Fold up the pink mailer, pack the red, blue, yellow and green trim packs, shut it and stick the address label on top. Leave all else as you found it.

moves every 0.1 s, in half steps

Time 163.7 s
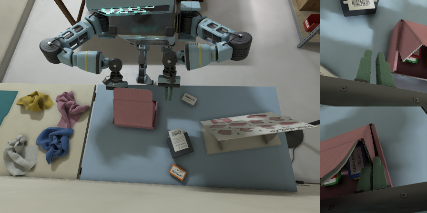C570 R426718333493564424402507516002e356662383 L500706333495579439400500509010e579654376

L493446502559500495496e472502480
L470440505561500493500e439484466
L445438509554500495495e416470461
L424444511541500497500e404466463
L411464511527500498500e402476467
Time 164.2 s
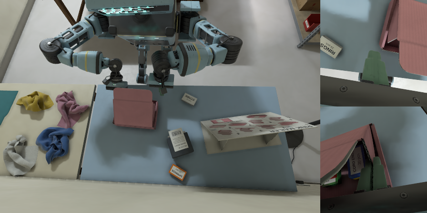C570 R426719333493565424402507516002e356662383 L490690335498599485400500509000e562650367

L401488510513500498500e403484473
L398512510506500500500e407494477
L401530510e414504481
R500500500500500500516 L424532506
R500500500499498501500 L463518501
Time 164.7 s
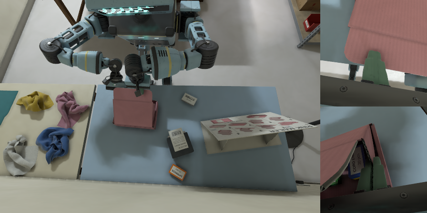C570 R426719333493565424402507516007e356662383 L464693337499600492400500509000e538649361

R500496503499496501518
R499494507500496503500
R498486517500498506500
R501472534500496506500
R485466540503494506505 L500504503
